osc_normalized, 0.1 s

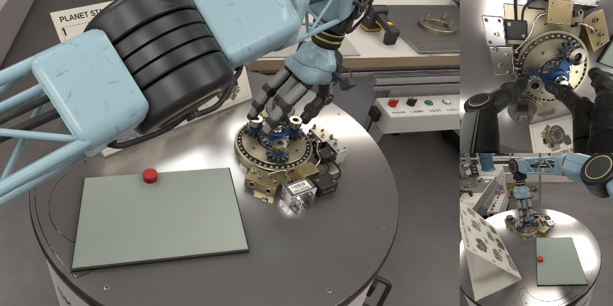R 745 572 77, -16 -6 -99, -91 -37 17, 31, tips 0 -29 175, 30 96 176, 0 25 177, -30 95 176. Base. Camera 508 -99 584, 10 73 -67, 99 -8 7

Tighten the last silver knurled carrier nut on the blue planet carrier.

[0.000, 0.000, 0.000, 0.000, 0.000, 0.000, 0.60, 0.000, 0.000, 0.000, 0.000, 0.000, 0.000, 0.000, 0.000, 0.000, 0.000, 0.000, 0.000, 0.000, 0.000, 0.000]
